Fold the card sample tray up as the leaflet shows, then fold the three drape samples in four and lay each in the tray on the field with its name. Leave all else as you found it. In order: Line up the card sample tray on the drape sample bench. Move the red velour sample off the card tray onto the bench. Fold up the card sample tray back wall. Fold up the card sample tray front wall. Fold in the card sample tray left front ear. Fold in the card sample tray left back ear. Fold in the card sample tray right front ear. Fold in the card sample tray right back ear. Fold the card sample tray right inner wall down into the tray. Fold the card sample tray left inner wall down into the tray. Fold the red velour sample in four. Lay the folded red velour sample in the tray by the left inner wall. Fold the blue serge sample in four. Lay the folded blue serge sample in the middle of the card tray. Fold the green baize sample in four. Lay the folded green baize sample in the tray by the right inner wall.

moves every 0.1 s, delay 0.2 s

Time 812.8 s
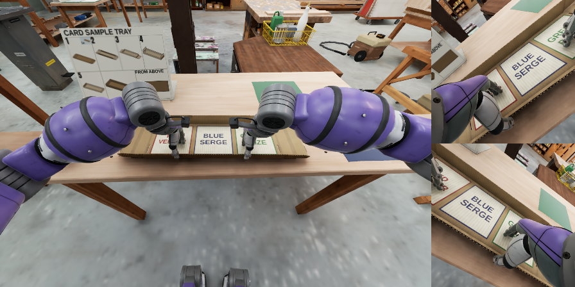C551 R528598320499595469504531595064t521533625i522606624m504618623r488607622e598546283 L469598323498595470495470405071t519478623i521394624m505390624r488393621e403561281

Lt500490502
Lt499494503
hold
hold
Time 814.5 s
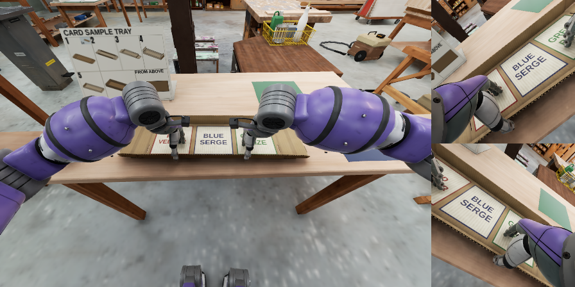C551 R528598320499595470504530595064t521533625i522606624m504617623r488607622e598546282 L469598324498595470495470405075t517483625i521394624m505392625r488393621e403561281

hold
Rt500512497
Rt502524491
hold
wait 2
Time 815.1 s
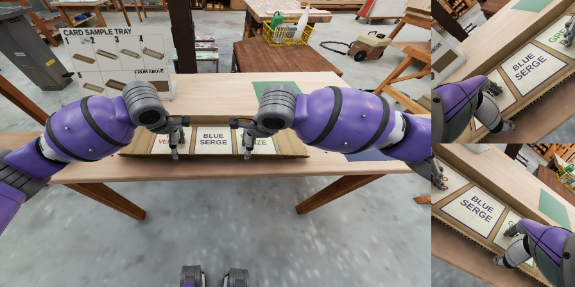C551 R528598320499595470504530595063t521534625i522606624m504618622r488607622e598546282 L469598324498595469495469405075t517483625i521394624m505392625r488393621e403561281

hold
hold
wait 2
Lt502482500
Lt501483500
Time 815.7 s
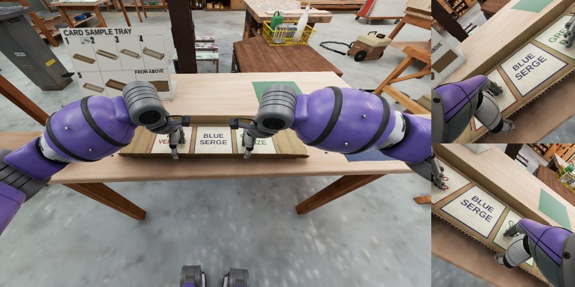C551 R528598320499595470504530595060t521537624i522606624m504618622r488607622e598546283 L469598324498595469495469405075t517483625i521394624m505392625r488393621e403561281

Lt501482499
L500510497t502478496
Lt502475494
hold
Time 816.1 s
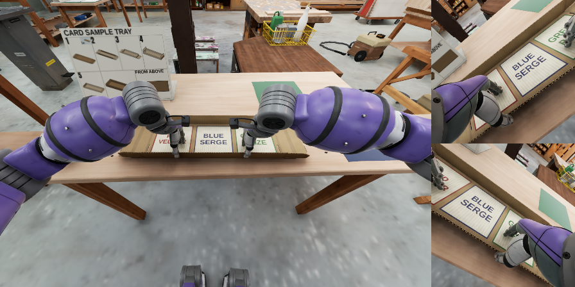C551 R528598320499595469504531595056t522541623i522606624m504618622r488607622e598546283 L469598323498595469495469405062t518469626i521394624m505391625r488393621e403561281

hold
hold
hold
Rt501514493
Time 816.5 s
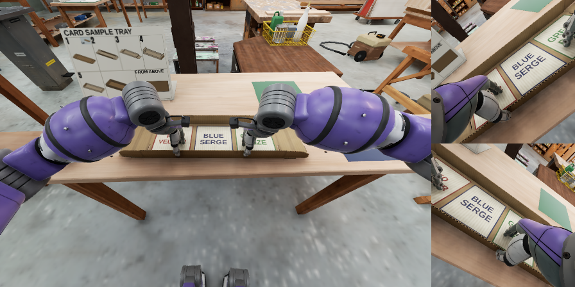C551 R528598320499595469504531595051t522546621i522606624m504618623r488607622e598546283 L469598323498595469495469405055t518462625i521394624m505390625r488393621e403561281

Rt502515492
Rt502517491
Rt502517491
hold
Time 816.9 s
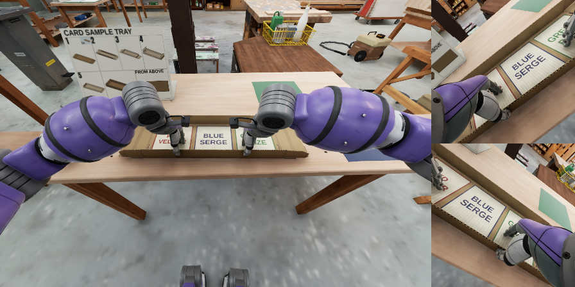C551 R528598320499595469504531595049t522548620i522606624m504618623r488607622e598546283 L469598323498595469495469405053t518460625i521394624m505390625r488393621e403561281

hold
hold
hold
Lt502490496
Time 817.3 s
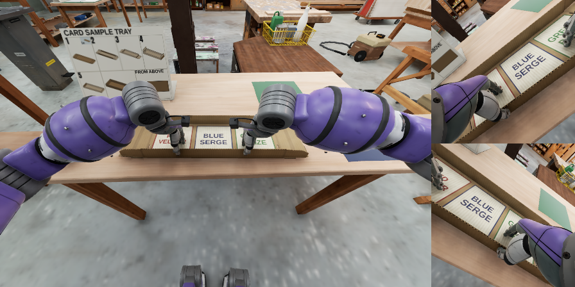C551 R528598320499595470504530595046t522551619i522606624m504618622r488607622e598546283 L469598323498595469495469405051t518458624i521394624m505390625r488393621e403561281

Lt504478489
hold
hold
hold
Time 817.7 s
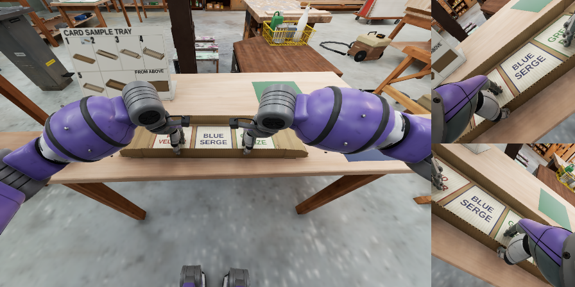C551 R528598320499595470505530595044t522552619i522606624m504617623r488607622e598546283 L469598323498595469495469405048t518455623i521394624m505390624r488393621e403561281

hold
hold
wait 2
Rt503521484
hold
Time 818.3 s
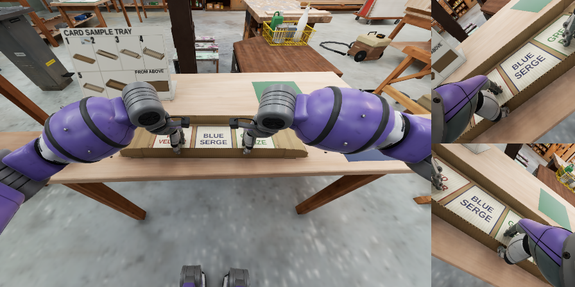C551 R528598320499595470505530595044t522553618i522606624m504617623r488607622e598546283 L469598323498595470495470405047t518454622i521394624m505389624r488393621e402561281

R501508500494501501500
Rt502518486
hold
hold
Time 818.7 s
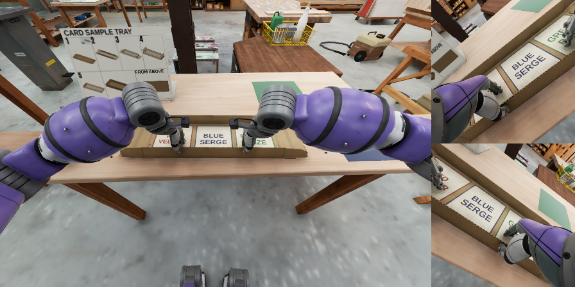C551 R528598320499595469505531595039t523559615i522606624m504619622r488607622e598546283 L469598323498595470495470405045t519451621i521394624m505390624r488393621e402561281

R500509501
hold
hold
hold
